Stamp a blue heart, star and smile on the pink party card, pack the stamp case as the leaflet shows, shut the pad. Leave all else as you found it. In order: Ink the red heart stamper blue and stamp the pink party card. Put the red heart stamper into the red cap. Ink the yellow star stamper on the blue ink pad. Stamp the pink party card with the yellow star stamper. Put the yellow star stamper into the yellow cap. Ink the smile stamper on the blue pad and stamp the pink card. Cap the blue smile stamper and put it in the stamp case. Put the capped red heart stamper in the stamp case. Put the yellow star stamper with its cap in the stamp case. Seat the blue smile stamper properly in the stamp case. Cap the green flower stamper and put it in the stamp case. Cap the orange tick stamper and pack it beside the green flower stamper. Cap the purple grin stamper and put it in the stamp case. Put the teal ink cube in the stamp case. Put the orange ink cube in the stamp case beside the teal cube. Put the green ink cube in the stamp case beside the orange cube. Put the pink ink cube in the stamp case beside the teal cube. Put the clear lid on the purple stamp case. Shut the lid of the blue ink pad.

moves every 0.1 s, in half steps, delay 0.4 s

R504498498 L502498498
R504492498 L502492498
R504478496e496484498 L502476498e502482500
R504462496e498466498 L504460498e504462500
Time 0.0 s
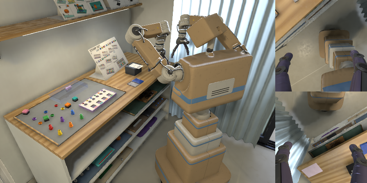C533 R582646612500600500407500463126t500426646i500574647e630581584 L534649559500600500593500537126t500575646i500426647e494579523

R504452498e495458493 L504450498e504454500
R504450498e491462491 L504450498e504456500
R502454498e492464495 L502454498e504458500
R502470498e498468504 L502468498e500464504
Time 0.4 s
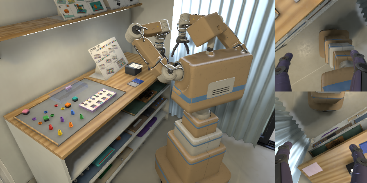C533 R582642612500600500407500463126t500426646i500574647e630577583 L534644559500600500593500537126t500575646i500426647e494575523

R504486498e499484506
R504496498
hold
hold
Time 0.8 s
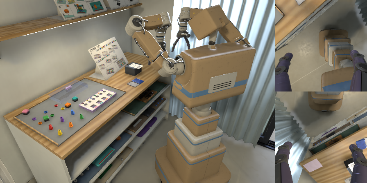C533 R582633611500600500407500463126t500426646i500574647e629568582 L534635559500600500593500537126t500575646i500426647e494565522

hold
hold
L504496500
L508496505502500496500
